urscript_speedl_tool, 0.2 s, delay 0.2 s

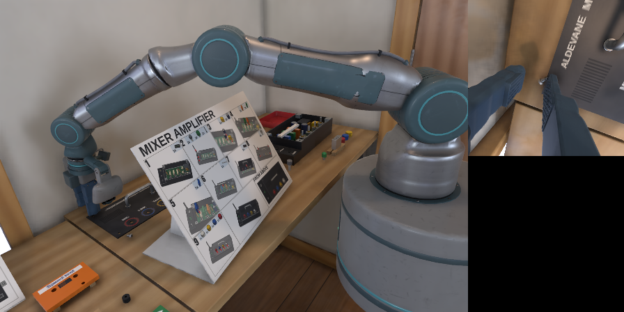R -413 463 698, -15 98 12, 77 19 -61, 30. Base. Camera 1282, -3 43 90, 100 7 0

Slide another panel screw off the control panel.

speedl(in_tool([-0.006, -0.025, 0.007, 0.00, 0.00, 0.00]), a=5)
rq_move(170)
set_base([0.000, 0.000, 0.00])
